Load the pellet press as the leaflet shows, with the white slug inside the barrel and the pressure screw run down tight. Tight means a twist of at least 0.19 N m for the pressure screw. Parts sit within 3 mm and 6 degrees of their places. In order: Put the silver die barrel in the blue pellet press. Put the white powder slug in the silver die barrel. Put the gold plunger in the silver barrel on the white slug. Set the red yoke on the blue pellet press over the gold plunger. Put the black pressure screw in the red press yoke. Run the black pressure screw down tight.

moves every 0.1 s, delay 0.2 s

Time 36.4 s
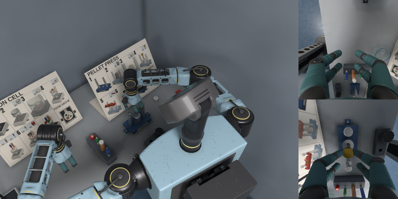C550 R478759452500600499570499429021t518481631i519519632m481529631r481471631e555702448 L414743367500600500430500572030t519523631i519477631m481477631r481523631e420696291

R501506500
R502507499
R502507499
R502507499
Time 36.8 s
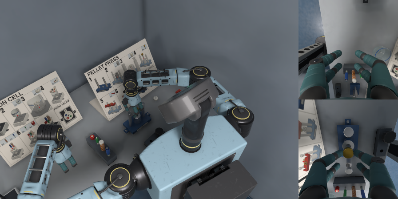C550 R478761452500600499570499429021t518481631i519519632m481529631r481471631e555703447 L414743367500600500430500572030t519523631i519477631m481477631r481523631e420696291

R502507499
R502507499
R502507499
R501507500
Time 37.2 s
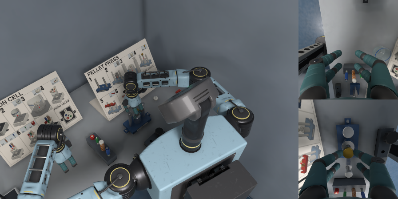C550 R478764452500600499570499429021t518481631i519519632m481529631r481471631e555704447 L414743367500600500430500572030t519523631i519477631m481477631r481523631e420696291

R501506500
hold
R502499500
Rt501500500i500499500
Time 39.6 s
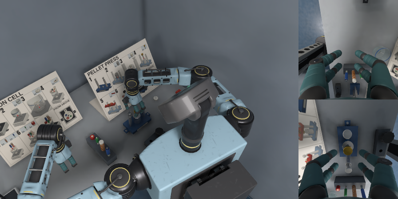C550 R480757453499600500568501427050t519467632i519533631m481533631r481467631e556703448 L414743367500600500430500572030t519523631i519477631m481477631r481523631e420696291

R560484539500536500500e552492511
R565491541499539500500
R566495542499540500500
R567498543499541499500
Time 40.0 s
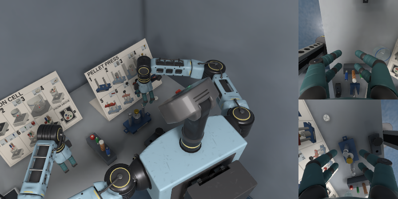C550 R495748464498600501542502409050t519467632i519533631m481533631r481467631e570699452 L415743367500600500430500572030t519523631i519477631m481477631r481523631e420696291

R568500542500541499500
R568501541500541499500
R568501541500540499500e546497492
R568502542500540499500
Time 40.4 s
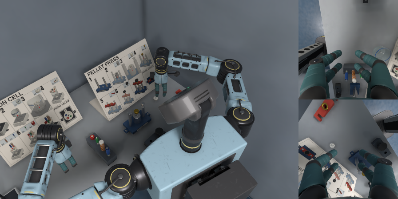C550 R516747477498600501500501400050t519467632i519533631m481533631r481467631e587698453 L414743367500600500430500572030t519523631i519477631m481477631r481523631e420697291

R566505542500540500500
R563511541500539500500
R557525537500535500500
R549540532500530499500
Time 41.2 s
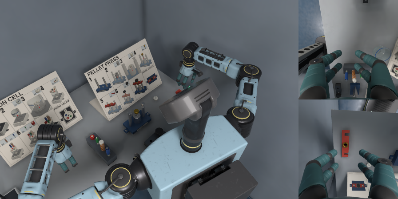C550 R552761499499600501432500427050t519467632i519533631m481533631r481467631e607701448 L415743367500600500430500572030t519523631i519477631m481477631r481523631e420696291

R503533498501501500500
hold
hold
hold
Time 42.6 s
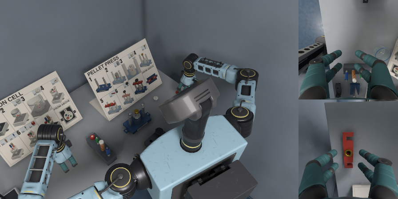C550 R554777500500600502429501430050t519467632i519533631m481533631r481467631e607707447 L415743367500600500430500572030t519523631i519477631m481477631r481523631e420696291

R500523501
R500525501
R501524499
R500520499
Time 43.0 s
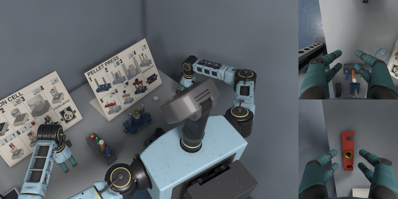C550 R554782500500600501429501429050t519467632i519533631m481533631r481467631e605708448 L415743367500600500430500572030t519523631i519477631m481477631r481523631e420696291

R501513498
hold
hold
hold
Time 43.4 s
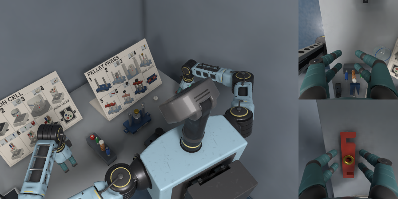C550 R554788500500600501429501429050t519467632i519533631m481533631r481467631e604711448 L415743367500600500430500572030t519523631i519477631m481477631r481523631e420696291

R500500499
hold
Rt500506499i500494500m500494500r500506500
Rt500512499i500488500m500488500r500512500
Rt500512500i500488500m500488500r500512500
Rt500504499i500494499m500494499r500506499
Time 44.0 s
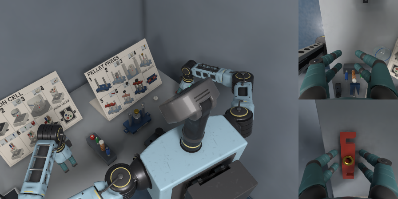C550 R554788500500600502429501429045t519470631i519531631m481531631r481469631e604711448 L415743367500600500430500572030t519523631i519477631m481477631r481523631e420696291

Rt500514496i500478493m500479493r500521493
Rt500525489i500464481m500464481r500536481
R501497499t500531484i500457472m500457472r500544472
R502486499t500529485i500458473m500458473r500542473
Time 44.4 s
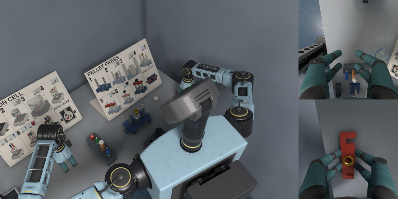C550 R554788500500600502429501429026t519478630i519521631m481521630r481478630e604711448 L415743367500600500430500572030t519523631i519477631m481477631r481523631e420696291

R502472498t500528486i500459474m500459474r500540475
R503455498t499527487i500459475m500460475r500539476
R503442498t499526487i500460475
R501433497500501501500
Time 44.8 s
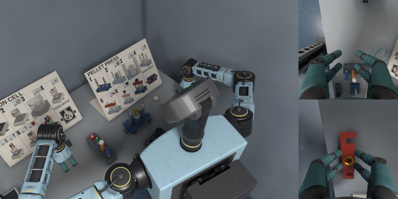C550 R554784500500600502429501429025t519480630i519521630m481521630r481479630e605710448 L415743368500600500430500572030t519523631i519477631m481477631r481523631e420696291

R497429495500503501500e508476500
R488430488500508500500e502476502
R478435480500514500500
R466447470499523500500
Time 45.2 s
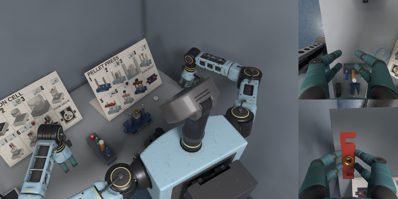C550 R554765499499600502428501431025t518480630i519521630m481521630r481479630e609704447 L415743367500600500430500572030t519523631i519477631m481477631r481523631e420696291

R455461463499531500500
R447475459499536500500
R443487457499539500500
R442493455500540500500e465498511
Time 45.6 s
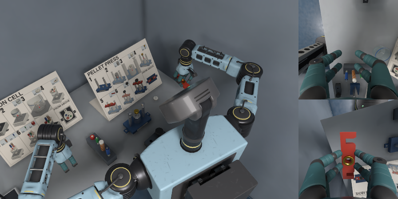C550 R543749490500600502413501450025t518480630i519521630m481521630r481479630e608699448 L415743367500600500430500572030t519523631i519477631m481477631r481523631e420696291

R442497453500540500500
R443498452500540501500
R443499451500540501500
R443498451500540501500
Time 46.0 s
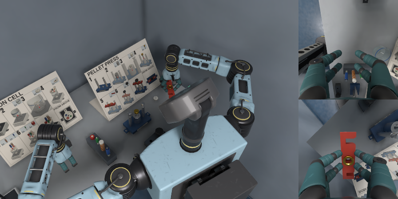C550 R525747476501600502400501491025t518480630i519521630m481521630r481479630e598698451 L415743367500600500430500572030t519523631i519477631m481477631r481523631e420696291

R444497451500540501500
R444499452499540501500e448500500
R445504454499539501500
R450516460500535501500
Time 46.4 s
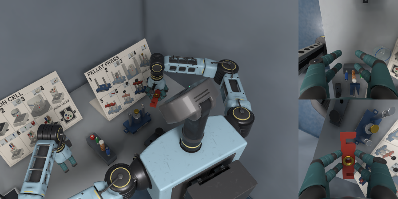C550 R507747461502600502406501534025t518480630i519521630m481521630r481479630e584699453 L414743367500600500430500572030t519523631i519477631m481477631r481523631e420696291

R459529467500529501500
R472535478500520501500
R485533488
R494523495500505501500
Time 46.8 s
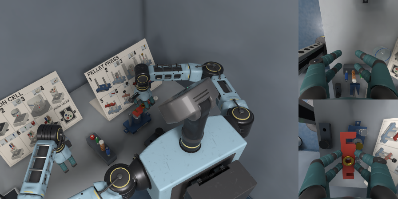C550 R491753448502600501425501566025t518480629i519521630m481521630r481479630e568701452 L414743367500600500430500572030t519523631i519477631m481477631r481523631e420696291

hold
hold
hold
R501499499
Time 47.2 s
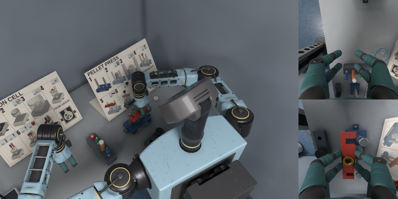C550 R488760446502600501429501571025t518480629i519521630m481521630r481479630e564705450 L415743367500600500430500572030t519523631i519477631m481477631r481523631e420696291

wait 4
R503498500
hold
hold
hold
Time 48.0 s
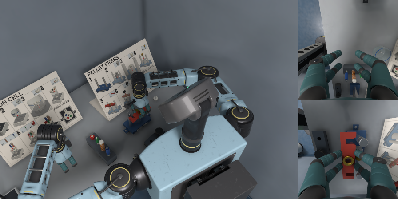C550 R488761446502600501429501571025t518480629i519521630m481521630r481479630e564705450 L414743367500600500430500572030t519523631i519477631m481477631r481523631e420696291

hold
R501499500t501526488i499459474m499459474r499539476
R500499501
R498499502
R497500503i499460475m499460475r499539477
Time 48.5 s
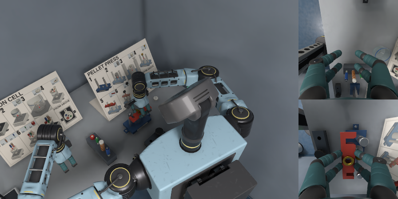C550 R488761447502600501429501571025t518480630i519521630m481521630r481479630e564705450 L414743367500600500430500572030t519523631i519477631m481477631r481523631e420696291

R497500504
R497500504
R498500504
R498500504
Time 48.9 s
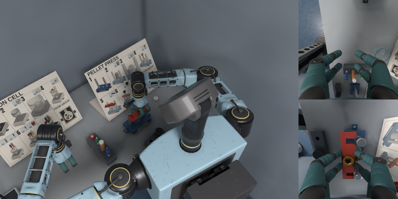C550 R487761448502600501429501571025t519480630i519521630m481521630r481479630e563706450 L414743367500600500430500572030t519523631i519477631m481477631r481523631e420696291

R498499504
R497499504
R496499504
R496499505
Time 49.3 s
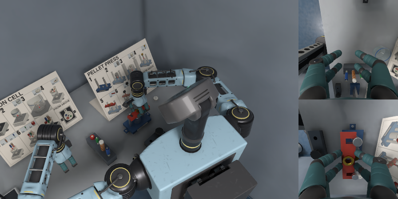C550 R486762449502600500429501571025t519480630i519521630m481521630r481479630e562706450 L415743367500600500430500572030t519523631i519477631m481477631r481523631e420696291

R496498505
R496498505
R496498504
R497498503
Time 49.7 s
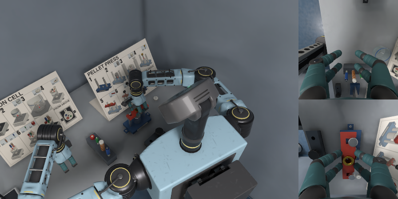C550 R484761451502600500429501571025t519480630i519521630m481521630r481479630e561706449 L414743367500600500430500572030t519523631i519477631m481477631r481523631e420696291

hold
hold
Rt500525489i499460475m499460475r499539477
hold
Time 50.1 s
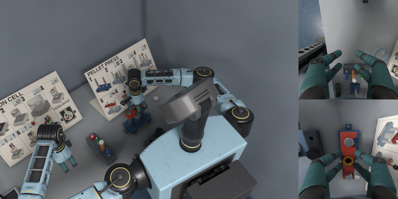C550 R483761452502600500429501571025t519480630i519521630m481521630r481479630e559706449 L415743367500600500430500572030t519523631i519477631m481477631r481523631e420696291

hold
R500499499500499500500t500517494i499472487m499472487r499527488
R500499499500498500500t500504499i500493498m500493498r500507498
R500499499500497500500t500499500i500502500m500502500r500498500
R501497499500496501500t500497500i500504500m500504500r500497500
R503487498500494501500t500494500i500507500m500507500r500494500
R506475497500489500500t500489500i500511500m500511500r500490500e505486503
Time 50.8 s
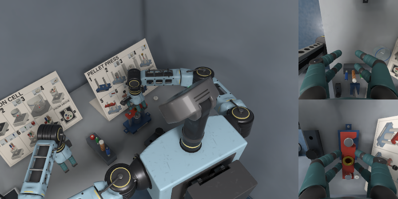C550 R483761452502600501428501570028t519478630i519522631m481522630r481477630e559705449 L415743367500600500430500572030t519523631i519477631m481477631r481523631e420696291

R515466491500474500500t500491500i500509500m500509500e514481506
R524464484500457500500t500494501i500505500r500494500
R531472478500444500500
R535482476500436499500m500501501
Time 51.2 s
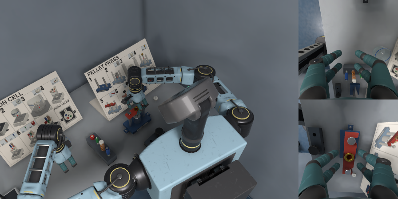C550 R484756451501600501420500561046t519469630i519532631m481531630r481469631e561702450 L414743367500600500430500572030t519523631i519477631m481477631r481523631e420696291

R536491476500433499500
R536497477500432499500
R536501475500432499500e528500503
R536505474500431499500e527500502
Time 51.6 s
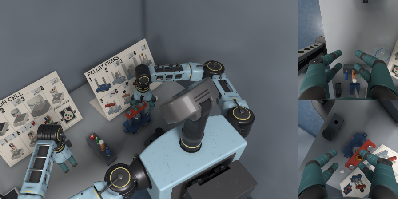C550 R494748445500600502400500502050t519467631i519533631m481533631r481467631e570700452 L415743367500600500430500572030t519523631i519477631m481477631r481523631e420696291

R535513472500431499500e527503501
R534523473500433498500e525509500
R529538477499443498500e521514499
R522549483499456499500
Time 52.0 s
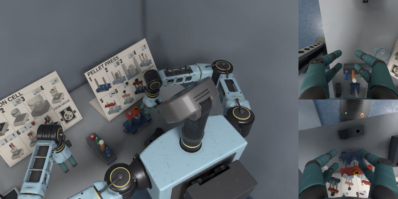C550 R505750439498600503425500434050t519467631i519533631m481533631r481467631e579700453 L414743367500600500430500572030t519523631i519477631m481477631r481523631e420696291

R515549489499472499500
R509541493
R505526496
hold
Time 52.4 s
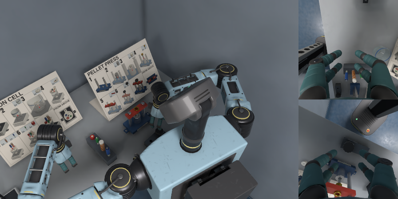C550 R512763434499600501469501405050t519467631i519533631m481533631r481467631e585705453 L414743367500600500430500572030t519523631i519477631m481477631r481523631e420696291

hold
hold
hold
R500511501t500501500i500499500m500499499r500501500
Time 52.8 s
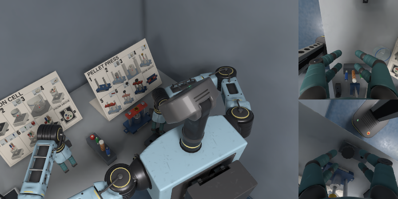C550 R513769433499600501474501403050t519467631i519533631m481533631r481467631e585708452 L414743367500600500430500572030t519523631i519477631m481477631r481523631e420696291

R500521502t500507499i500490499m500489498r500510499
R500528502t500501500i500499500m500498500r500501500
R501528502t500510498i500486497m500486497r500514497
R501520501t500498501i500503501m500503501r500497501
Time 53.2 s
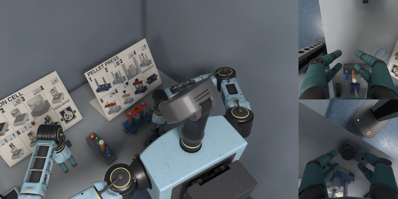C550 R512773433499600501474501403043t519470631i519529631m481529630r481471630e585709452 L414743367500600500430500572030t519523631i519477631m481477631r481523631e420696291

Rr500497501
hold
hold
hold
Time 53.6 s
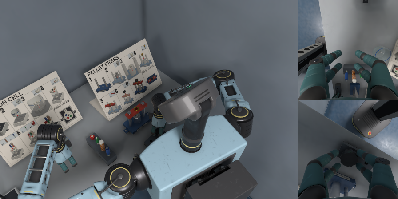C550 R512779434499600501474501403042t519470631i519529631m481528631r481471631e584712451 L414743367500600500430500572030t519523631i519477631m481477631r481523631e420696291

hold
R502499498
R503499497
hold
R503500499
hold
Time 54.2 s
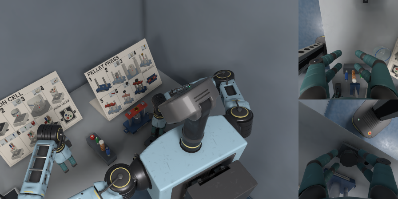C550 R512779433499600501474501403045t519469632i519531631m481530631r481469631e584712451 L414743367500600500430500572030t519523631i519477631m481477631r481523631e420696291

R502500500
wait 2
Rt500513500i500488500m500488500r500512500
hold
Rt500506500i500494500m500495500r500506500
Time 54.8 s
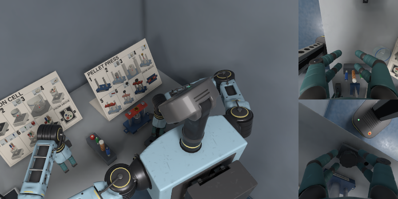C550 R513779433499600501474501403045t519469632i519531631m481530631r481470631e585712451 L414743367500600500430500572030t519523631i519477631m481477631r481523631e420696291

Rt500510497i500485496m500485496r500515496
Rt500518492i500471487m500471487r500528488
Rt500525488i500462479m500462479r500538480
R501494499t499522489i500466481m500466481r500534481
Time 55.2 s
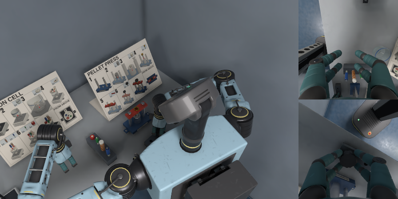C550 R513779433499600501474501403023t519480631i519520631m481520631r481479631e585712451 L414743367500600500430500572030t519523631i519477631m481477631r481523631e420696291

R501485499t498520491i500469483m500469483r500531483
R502476499t498518492i500470484m500470484r500529484
R503469500
R502460500
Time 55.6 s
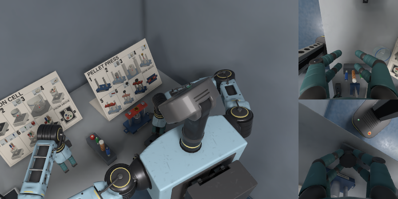C550 R513777433499600501474501403019t520483630i519519630m481518630r481482630e585712451 L414743367500600500430500572030t519523631i519477631m481477631r481523631e420696291

R500449500
R497439500500497500500e496473504
R495433502500492500500e494468504
R488435509500480500500
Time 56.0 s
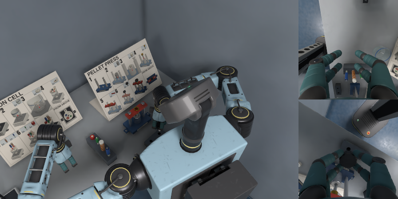C550 R513764433498600501474501403020t520482630i519519630m481518630r481482630e586707452 L415743367500600500430500572030t519523631i519477631m481477631r481523631e420696291

R478442517500464500500
R469456524500450500500
R462471529500440500500
R458484532500435500500
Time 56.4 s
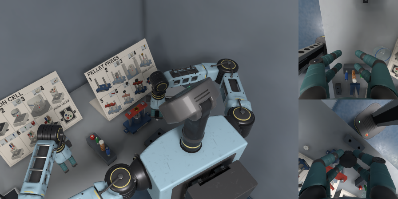C550 R508745437498600501498501400019t520483630i519519630m481518630r481482630e583698453 L415743367500600500430500572030t519523631i519477631m481477631r481523631e420696291

R456492533501432500500e460495495
R457501533501433501500e460498493
R458512531501435501500e460501491
R466521526501446501500e467505492
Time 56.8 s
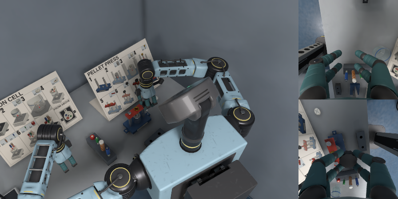C550 R494739447499600499562500422019t520483630i519519630m481518630r481482630e571695453 L414743367500600500430500572030t519523631i519477631m481477631r481523631e420696291

R477526518502463501500
R488523511502479501500
R497516505
R500508502
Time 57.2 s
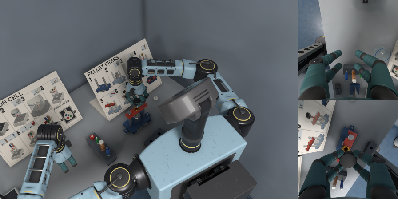C550 R482745454500600498594500466019t520483630i519518630m481518630r481482630e560696450 L414743367500600500430500572030t519523631i519477631m481477631r481523631e420696291

hold
hold
R501500500500500501500
hold
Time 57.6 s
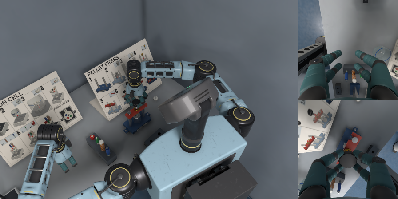C550 R482748455499600499596501471019t520483630i519518630m481518630r481482630e559697450 L415743367500600500430500572030t519523631i519477631m481477631r481523631e420696291

Rt498517493i501470484m501470484r501530484
hold
R501499499
R501501498i501470484m501470484r501530484
R501503498i501470484m501470484r501530484
R501506498i501470484m501470484r501530484
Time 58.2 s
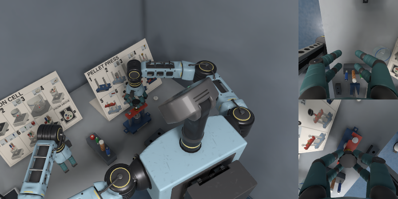C550 R481748455498600499596501471019t520483630i519518630m481518630r481482630e560698450 L414743367500600500430500572030t519523631i519477631m481477631r481523631e420696291

R501507499i501470484m501470484r501530484
Ri501470485m501470484r501530484
R502499499i501470484m501470484r501530484
R502499500i502470484m502470484r502530483
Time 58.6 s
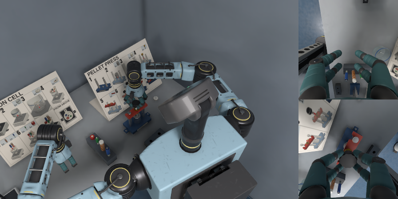C550 R481750454498600499596501471019t520482630i519518630m481518630r481482630e559698450 L414743367500600500430500572030t519523631i519477631m481477631r481523631e420696291

Ri502470484m502470484r502530483
Ri502470484m502470484r502530483
Ri502470484m502470484r502531483
Ri502470484m502470484r502531483
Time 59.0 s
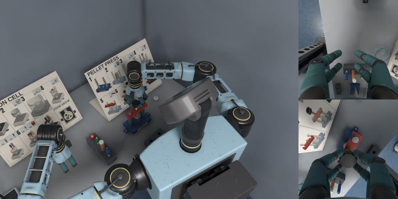C550 R481750454498600499596501471019t520482630i519518630m481518630r481482630e559698450 L414743367500600500430500572030t519523631i519477631m481477631r481523631e420696292

Rt498518493i502469484m502469484r502531483
R501500500500504500500i502469484m502469484r502531483
R501500500500510500500i502469484m502469484r502531483
R501500499500522500500i502470484m502470484r502531483
R501500499500536500500t498517493i502470484m502470484r502530483
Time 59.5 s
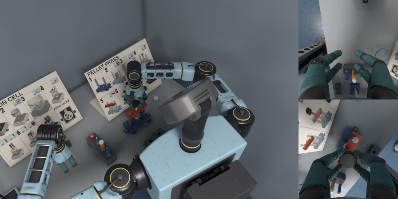C550 R481750455499600499595501469019t520482630i519518630m481518630r481482630e559698450 L414743367500600500430500572030t519523631i519477631m481477631r481523631e420696291

R501500499500551500500i502470484m502470484r502530483
R501500499500564500500i502470484m502470484r502530483e498502499
R501500499500572500500i502470484m502470484r502531483
R501500499500576500500i502470484m502470484r502531483
